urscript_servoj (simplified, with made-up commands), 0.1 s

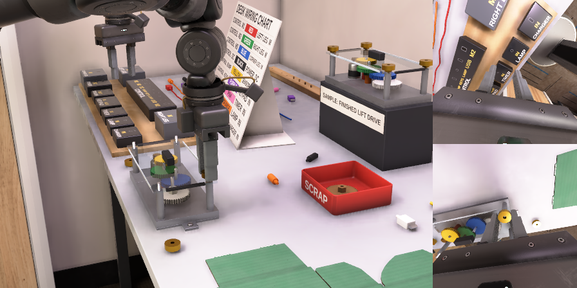R joints 111 45 -118 110 -73 9 152, 493 -335 890, 0 0 -100, 3 -100 0, 25. L joints 119 29 -111 126 -70 17 -66, 433 192 953, 0 0 -100, -94 -33 0, 35. Torso joints 661. Base. Camera 251 -1207 1272, 27 90 -35, 95 -30 -3
right: servoj([1.9439, 0.7810, -2.0647, 1.9269, -1.2723, 0.1625, 2.6452])
right: rq_move(197)
left: servoj([2.0729, 0.5008, -1.9393, 2.1906, -1.2201, 0.2889, -1.1480])
left: rq_move(174)
set_torso([0.661])
set_base([0.000, 0.000, 0.0000])

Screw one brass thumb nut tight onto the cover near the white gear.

right: servoj([1.9431, 0.7777, -2.0637, 1.9262, -1.2728, 0.1622, 2.6511])
right: rq_move(205)
left: servoj([2.0732, 0.5014, -1.9395, 2.1900, -1.2201, 0.2895, -1.1493])
set_base([0.000, 0.000, -0.0002])
